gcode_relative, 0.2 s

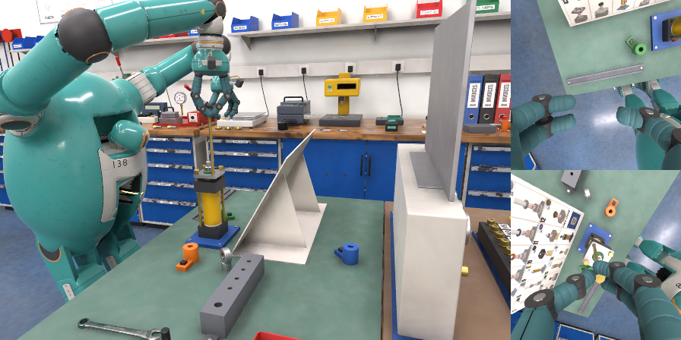R 436 -25 365, -7 -1 -100, -86 -50 6, 0, tips 0 -8 145, 12 5 146, -12 13 147. L 331 277 306, 0 0 -100, -25 -97 0, 41, tips 0 30 129, 12 -28 130, -12 -28 130. Base. Camera 850 -850 457, -33 91 -26, 94 33 -4

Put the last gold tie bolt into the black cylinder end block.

T1 G91 G1 X0.1 Y0.2 Z-4.8 A0.0 B0.0 C0.0 S0.0
T2 G91 G1 X0.0 Y0.0 Z0.0 A0.0 B0.0 C0.0 S41.3
